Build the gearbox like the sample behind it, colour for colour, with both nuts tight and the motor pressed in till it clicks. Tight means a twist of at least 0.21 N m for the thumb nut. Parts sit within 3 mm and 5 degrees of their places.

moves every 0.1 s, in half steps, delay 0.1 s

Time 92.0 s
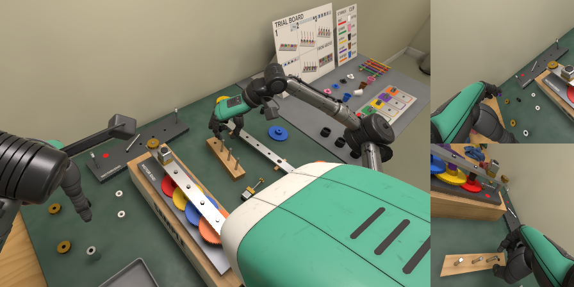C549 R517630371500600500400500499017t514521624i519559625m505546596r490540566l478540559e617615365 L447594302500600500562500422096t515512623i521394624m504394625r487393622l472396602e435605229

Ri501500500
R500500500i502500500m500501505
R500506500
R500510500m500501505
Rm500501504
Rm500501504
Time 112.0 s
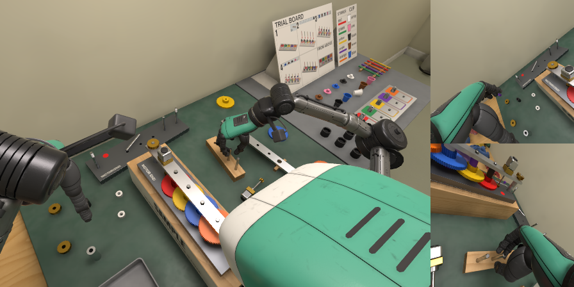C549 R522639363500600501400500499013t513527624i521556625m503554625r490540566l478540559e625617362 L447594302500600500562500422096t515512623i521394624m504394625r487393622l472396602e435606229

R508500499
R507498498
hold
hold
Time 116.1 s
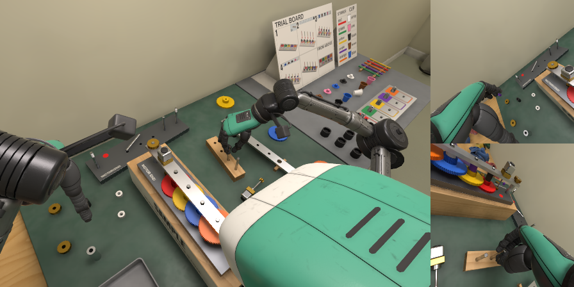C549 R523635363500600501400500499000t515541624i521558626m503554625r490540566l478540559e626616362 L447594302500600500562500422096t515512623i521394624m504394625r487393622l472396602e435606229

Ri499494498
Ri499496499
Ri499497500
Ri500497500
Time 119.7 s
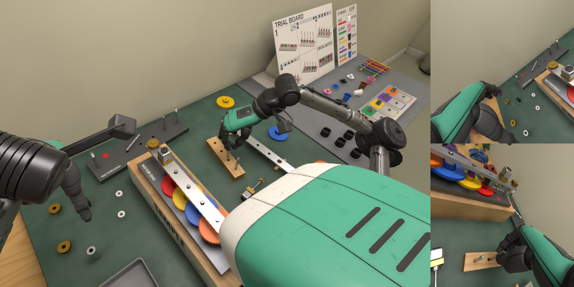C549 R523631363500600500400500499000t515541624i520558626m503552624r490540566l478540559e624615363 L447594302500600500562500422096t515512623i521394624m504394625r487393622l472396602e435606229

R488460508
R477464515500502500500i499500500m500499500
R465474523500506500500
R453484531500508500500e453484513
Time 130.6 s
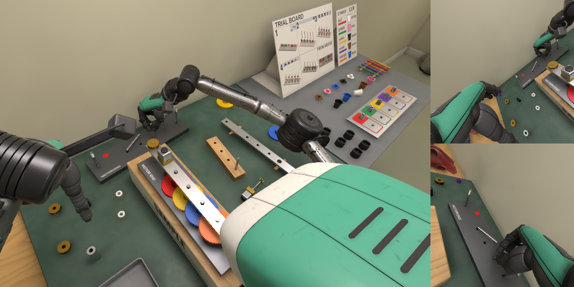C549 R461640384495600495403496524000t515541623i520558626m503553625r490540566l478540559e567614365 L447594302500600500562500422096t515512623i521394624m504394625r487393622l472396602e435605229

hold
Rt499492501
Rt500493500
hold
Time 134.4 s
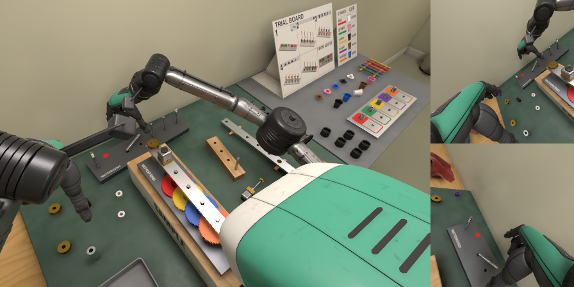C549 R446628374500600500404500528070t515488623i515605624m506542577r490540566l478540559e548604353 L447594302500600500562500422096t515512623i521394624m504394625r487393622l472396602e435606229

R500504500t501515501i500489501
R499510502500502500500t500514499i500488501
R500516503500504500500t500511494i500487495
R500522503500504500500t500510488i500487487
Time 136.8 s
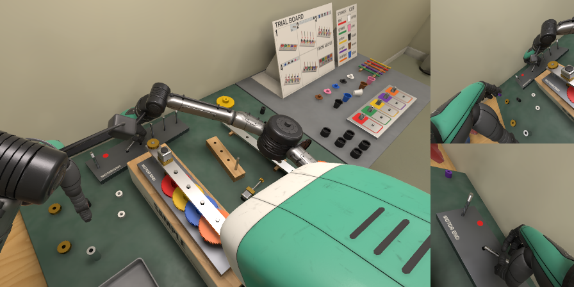C549 R445649378500600500407500536000t518537603i519556605m506543573r490540564l479539558e551613356 L447594302500600500562500422096t515512623i521394624m504394625r487393622l472396602e435605229

R500510500i499503501
R500506500
R500504500
hold
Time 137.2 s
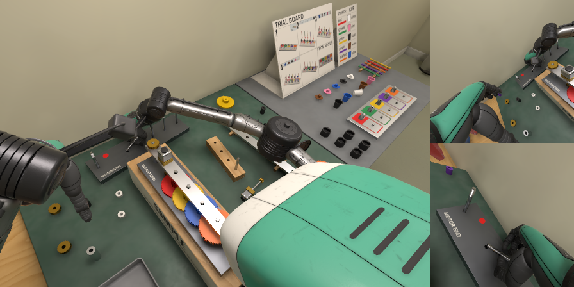C549 R445652378500600500407500536006t518532607i518562608m506543575r490540566l478539560e551615356 L447594302500600500562500422096t515512623i521394624m504394625r487393622l472396602e435605229

hold
hold
Rt500500499
R500502500
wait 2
R498504499t500500501
hold
Ri500501502
R501504498
hold
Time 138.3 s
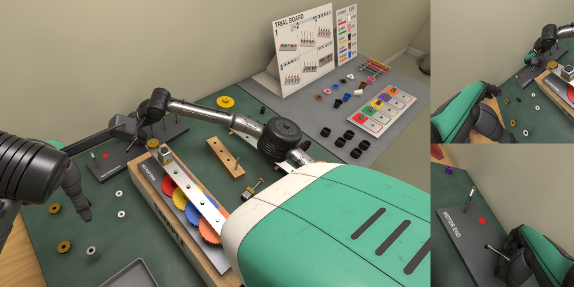C549 R445652378499600500407499536005t518532606i518561607m506543575r490540566l478539560e551615356 L447594302500600500562500422096t515512623i521394624m504394625r487393622l472396602e435605229

Rt500499500
Rt500502500i500498501
Rt500505500i500495500
hold
Ri500495500
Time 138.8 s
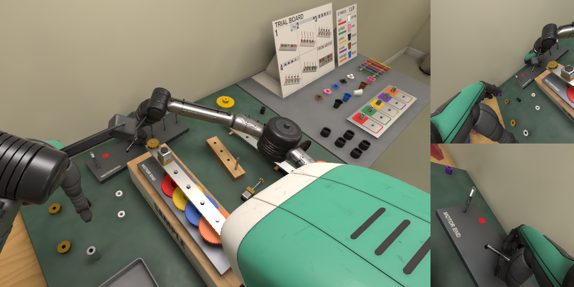C549 R445652378499600500407499536003t518534606i518560608m506543575r490540566l478539560e551615356 L447594302500600500562500422096t515512623i521394624m504394625r487393622l472396602e435605229

Ri500496501
Rt500499500i500496501
Rt500498499i500499499m500500499l500500499
Rt500501498i500498498m500500497r500500497l501500497
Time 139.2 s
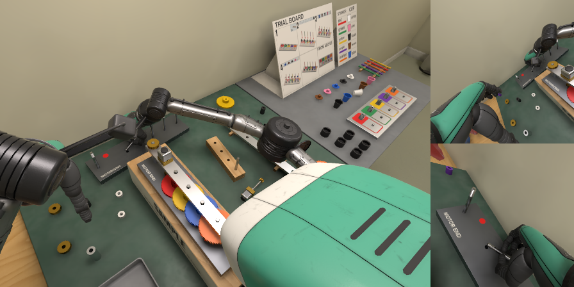C549 R445652378499600501407499536000t517537607i519556608m506543575r490540566l478539560e551615356 L447594302500600500562500422096t515512623i521394624m504394625r487393622l472396602e435605229

R500500500
R502494501t500504499i500497500m500500497r500500497
R503486500m500500497r500500497l501500497
R501482498m500500497
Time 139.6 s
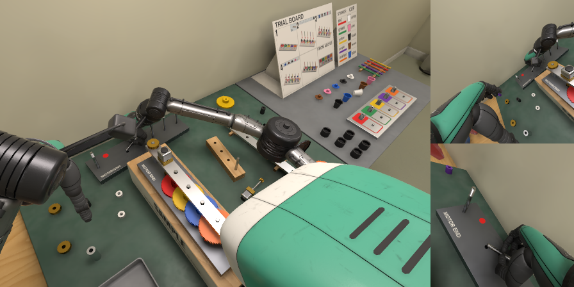C549 R445652378500600500407500536000t517536605i519555607m506543572r490540563l479539557e551615356 L447594302500600500562500422096t515512623i521394624m504394625r487393622l472396602e435605229

R500484500t501503499i501497498m500500497r500500497
R500488500i501496498m500500497r500500497l500501498
Rm500500497
Rm500500497r500501498
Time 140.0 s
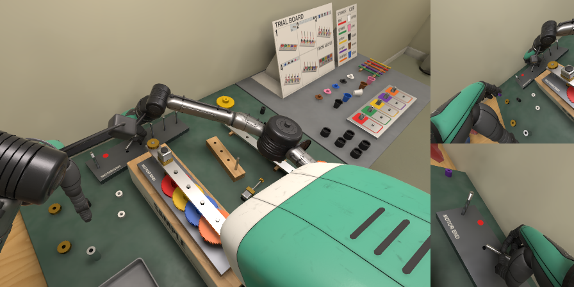C549 R445649378500600500407500536000t518537606i519555608m506543567r490540560l479540554e551614356 L447594302500600500562500422096t515512623i521394624m504394625r487393622l472396602e435605229

hold
Rm500501498r500501499l500501499
hold
R501494498
R501490498r499501499
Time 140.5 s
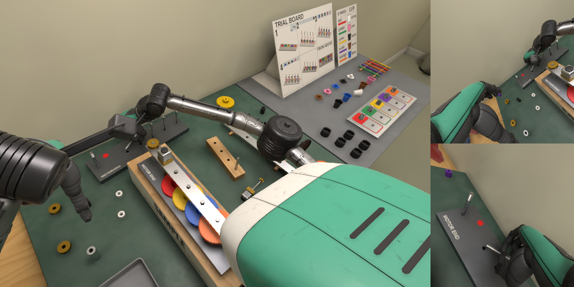C549 R445649378500600500407500536000t518537606i519555608m506544564r490541558l479541552e551614356 L447594302500600500562500422096t515512623i521394624m504394625r487393622l472396602e435605229

R501484498e498486499
R501480498
R501474498
R502466501
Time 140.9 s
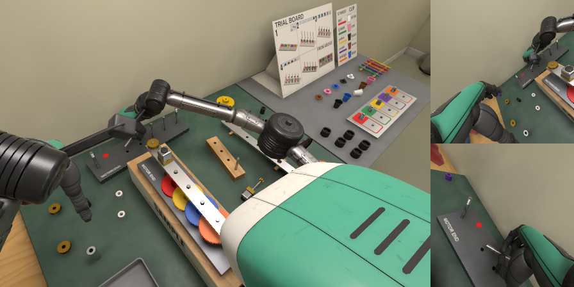C549 R445644378500600500407500536000t518537606i519555608m506544564r490542557l479541552e551611355 L447594302500600500562500422096t515512623i521394624m504394625r487393622l472396602e435605229

R500458500497500500500
R500452500
R501450498496500502500
R504450495493502505500
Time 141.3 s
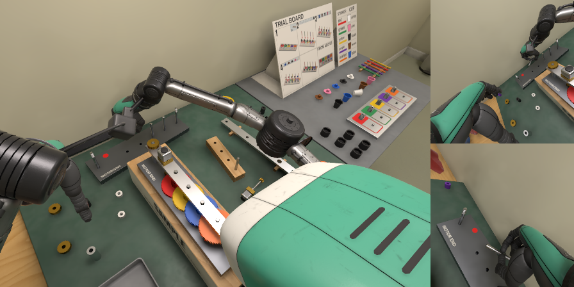C549 R445636378499600499407500536000t518537606i519555608m506544564r490542557l479541552e549608354 L447594302500600500562500422096t515512623i521394624m504394625r487393622l472396602e435605229

R505454494489502507500
R506456492485502508500
R508460491482504509500
R508464491481504510500
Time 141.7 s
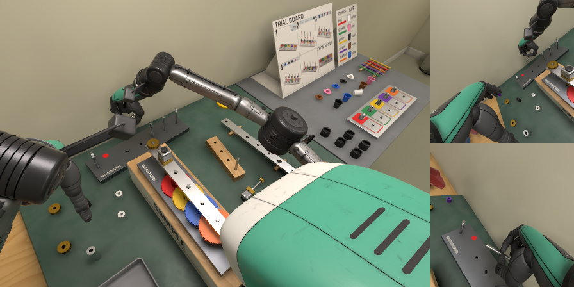C549 R446626376494599490407498537000t518537606i519555608m506544564r490542557l479541552e550605354 L447594302500600500562500422096t515512623i521394624m504394625r487393622l472396602e435605229

R508470491480502512500
R509476492478502510500e518498513
R508480494481504510500
R505482494481504510500
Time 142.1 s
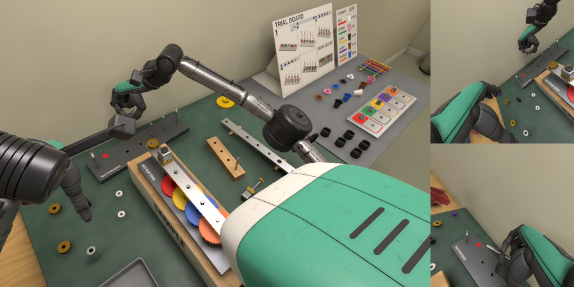C549 R447620374486596475408496540000t518537606i519555608m506544564r490542557l479541552e553604356 L447594302500600500562500422096t515512623i521394624m504394625r487393622l472396602e435605229

R505486491478502510500
R507492495480502512500
R505492497480504512500
R505492497481504510500
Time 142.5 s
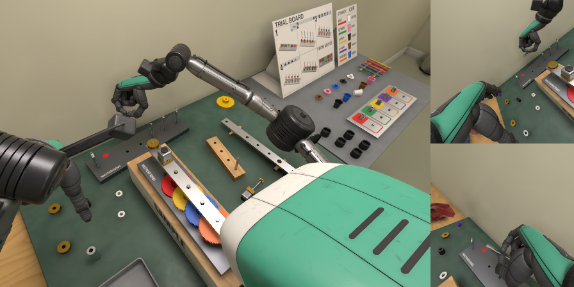C549 R448617372477589462410495543000t518537606i519555608m506544564r490542557l479541552e557607359 L447594302500600500562500422096t515512623i521394624m504394625r487393622l472396602e435605229

R505492494481502510500
R504492495480502512500
R505492497481502510500
R505494497482502509500
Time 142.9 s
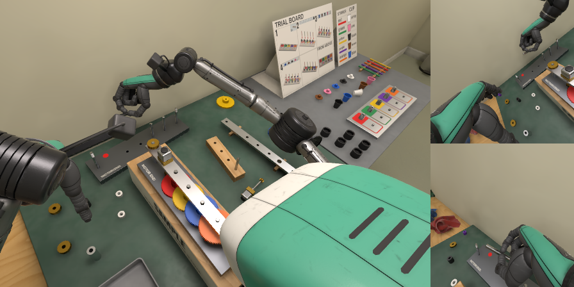C549 R449615370469581450411494546000t518537606i519555608m506544564r490542557l479541552e560611361 L447594302500600500562500422096t515512623i521394624m504394625r487393622l472396602e435605229

R504492498485502508500
R504494498488502505500
R504494498491502505500
R503496497493502505500
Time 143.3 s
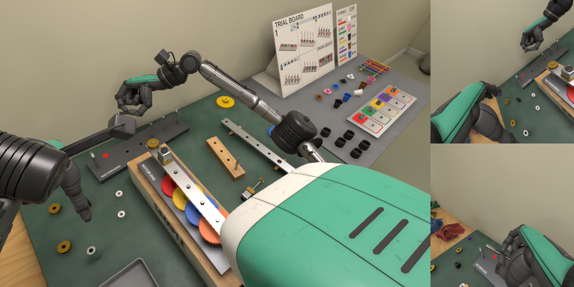C549 R449614370464573442412494548000t518537606i519555608m506544564r490542557l479541552e562614363 L447594302500600500562500422096t515512623i521394624m504394625r487393622l472396602e435605229

R501498498495500503500
R501498498496500502500
hold
hold
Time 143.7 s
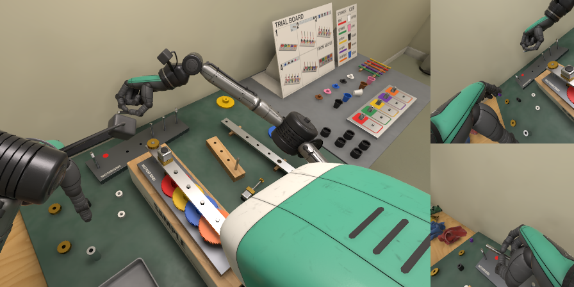C549 R450613369462570440413494549000t518537606i519555608m506544564r490542557l479541552e563616363 L447594302500600500562500422096t515512623i521394624m504394625r487393622l472396602e435605229

hold
Re509478502
Re517460504
Re517456504
Re514460502
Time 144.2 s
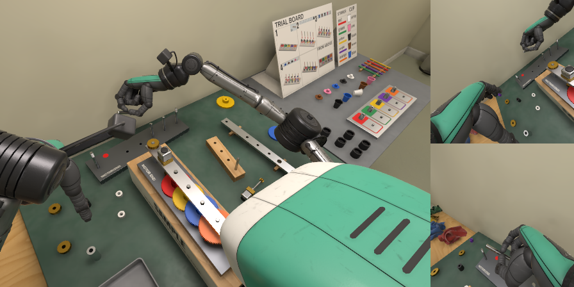C549 R450613369462570440413494548000t518537606i519555608m506544564r490542557l479541552e566609364 L447594302500600500562500422096t515512623i521394624m504394625r487393622l472396602e435605229

Re513460497
Re509458495
Re508460494
Re506462492
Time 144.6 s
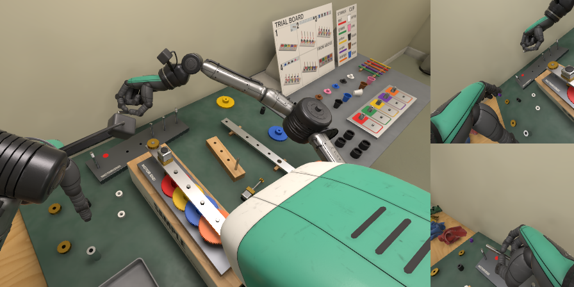C549 R449613369462570440413494548000t518537606i519555608m506544564r490542557l479541552e568603363 L447594302500600500562500422096t515512623i521394624m504394625r487393622l472396602e435605229

Re505462491
Re503466490
hold
hold
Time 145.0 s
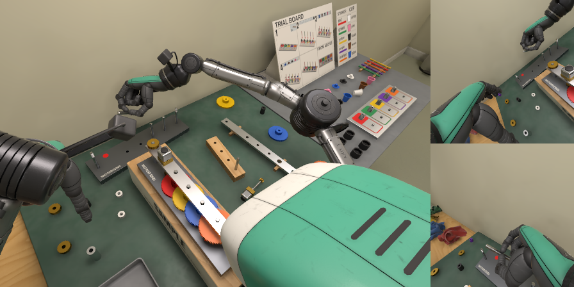C549 R450614369462570440413494549000t518537606i519555608m506544564r490542557l479541552e569595361 L447595302500600500562500422096t515512623i521394624m504394625r487393622l472396602e435605229

hold
hold
hold
hold
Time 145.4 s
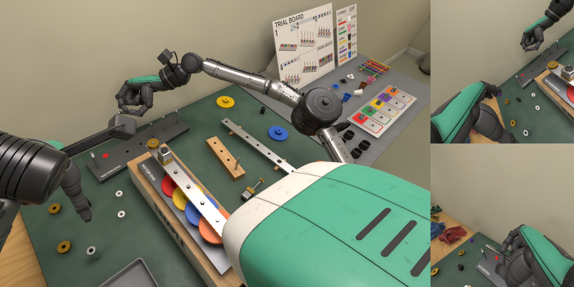C549 R450613369462570440413494549000t518537606i519555608m506544564r490542557l479541552e569594361 L447594302500600500562500422096t515512623i521394624m504394625r487393622l472396602e435605228

R501498498499500502500
R502498501495502503500
R502500501492502504500e506518508
R501498498491502505500
